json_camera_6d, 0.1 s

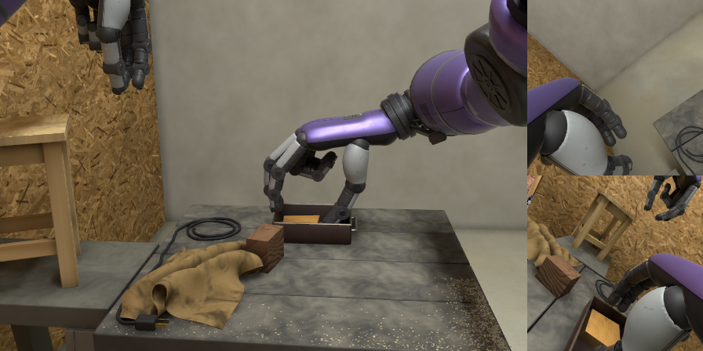R 79 66 1137, -34 89 31, -93 -37 2, 84, tips 26 25 218, 41 135 219, 11 135 219, -17 70 115, -37 68 104. L -260 -182 1076, 3 96 28, -14 28 -95, 32, tips 26 -52 218, 42 -111 219, 11 -111 219, -17 -70 115, -37 -69 104. Camera 438, -3 -96 -28
{"right": {"position": [0.079, 0.066, 1.137], "rotation": [-0.131, 0.277, -0.952, -0.930, -0.367, 0.021], "gripper": 0.084, "thumb": [0.026, 0.025, 0.218], "index": [0.041, 0.135, 0.219], "middle": [0.011, 0.135, 0.219], "ring": [-0.017, 0.070, 0.115], "little": [-0.037, 0.068, 0.104]}, "left": {"position": [-0.260, -0.182, 1.076], "rotation": [0.990, 0.014, -0.137, -0.135, 0.281, -0.950], "gripper": 0.032, "thumb": [0.026, -0.052, 0.218], "index": [0.042, -0.111, 0.219], "middle": [0.011, -0.111, 0.219], "ring": [-0.017, -0.070, 0.115], "little": [-0.037, -0.069, 0.104]}}

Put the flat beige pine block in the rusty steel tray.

{"right": {"position": [0.078, 0.048, 1.132], "rotation": [-0.130, 0.281, -0.951, -0.944, -0.329, 0.032], "gripper": 0.083, "thumb": [0.026, 0.027, 0.218], "index": [0.041, 0.135, 0.219], "middle": [0.011, 0.135, 0.219], "ring": [-0.017, 0.070, 0.115], "little": [-0.037, 0.069, 0.104]}, "left": {"position": [-0.260, -0.182, 1.076], "rotation": [0.991, 0.014, -0.137, -0.135, 0.281, -0.950], "gripper": 0.032, "thumb": [0.026, -0.053, 0.218], "index": [0.042, -0.111, 0.220], "middle": [0.011, -0.110, 0.219], "ring": [-0.018, -0.070, 0.115], "little": [-0.037, -0.069, 0.104]}}
